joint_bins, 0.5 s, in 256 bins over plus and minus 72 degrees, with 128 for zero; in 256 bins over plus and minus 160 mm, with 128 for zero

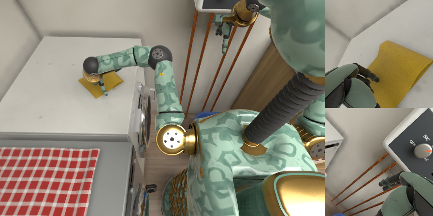R joints 148 3 76 68 114 86 -118, 395 17 1091, 0 0 -100, 100 0 0, 81, tips 13 -10 103, 18 89 104, 3 90 105. L joints 117 3 -79 97 -86 58 115, 358 476 885, -5 -5 -100, -75 -66 7, 57, tips 13 11 103, 13 -81 106, 5 -37 62. Torso joints 573. Camera -115 217 1439, 56 -1 -83, 1 -100 2

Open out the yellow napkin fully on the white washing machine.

128 129 128 129 128 128 128 255 128 128 128 128 128 128 128 128 128 122 148 128 99 130 122 140 192 128 128 128 128 125 127 128 128 128 128
